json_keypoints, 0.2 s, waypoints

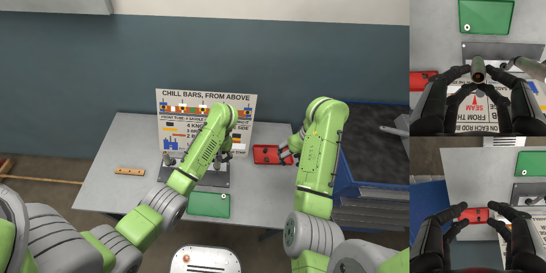R 465 -284 1041, 0 0 -100, -1 100 0, 35, tips 18 -26 146, 18 26 146, -18 26 146, -18 -25 146. L 494 -17 969, -1 0 -100, 0 100 0, 23, tips 19 20 146, 18 -19 146, -18 -4 146, -18 5 146. Base. Head 5 55. Camera 107 5 1664, 57 5 -82, 9 -100 0
{"right": {"points": [464.5, -284.4, 1161.2, 464.8, -311.7, 1041.1, 464.4, -256.2, 1041.3], "thumb": [18.3, -25.5, 146.0], "index": [18.4, 26.0, 146.2], "middle": [-18.4, 25.8, 146.5], "ring": [-18.4, -25.1, 146.2]}, "left": {"points": [494.5, -17.7, 1088.9, 493.8, 4.1, 969.0, 493.8, -38.9, 968.9], "thumb": [18.8, 19.6, 146.0], "index": [18.4, -19.3, 145.9], "middle": [-18.4, -4.4, 145.9], "ring": [-18.4, 5.4, 146.1]}, "base": [0.0, 0.0, 0.000], "head": [0.086, 0.959]}

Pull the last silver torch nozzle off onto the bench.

{"right": {"points": [463.6, -283.9, 1161.5, 464.0, -311.6, 1041.5, 463.5, -255.9, 1041.6], "thumb": [18.3, -25.6, 146.0], "index": [18.4, 25.8, 145.9], "middle": [-18.4, 25.9, 146.4], "ring": [-18.4, -25.3, 146.2]}, "left": {"points": [495.7, -18.5, 1096.7, 495.1, -4.6, 976.7, 495.1, -32.2, 976.7], "thumb": [18.8, -6.9, 133.0], "index": [19.4, 17.7, 124.9], "middle": [-18.4, 32.1, 118.9], "ring": [-18.4, -31.6, 119.1]}, "base": [0.1, 0.0, 0.000], "head": [0.087, 0.959]}
